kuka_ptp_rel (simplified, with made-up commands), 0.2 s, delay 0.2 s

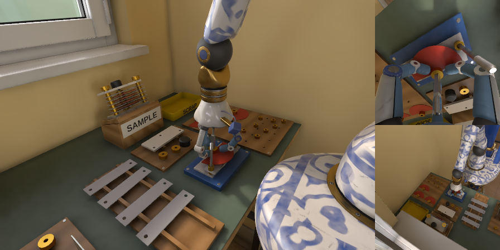R joints 9 25 2 133 -3 22 -36, 389 -39 29, 0 0 -100, 85 52 0, 33, tips 0 -24 132, 22 12 132, -21 12 132. Torso joints 505. Base. Camera 149 348 365, 56 -67 -49, -78 -62 -5

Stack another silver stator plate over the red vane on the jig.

PTP_REL {A1 0.29, A2 -6.40, A3 0.53, A4 -1.03, A5 0.69, A6 7.34, A7 0.09}
GRIP(36.8)
SET_thumb({thumb_x 0.0, thumb_y -3.3, thumb_z 0.0})
SET_index({index_x 2.1, index_y 2.1, index_z -0.1})
SET_middle({middle_x -3.0, middle_y 1.2, middle_z 0.0})
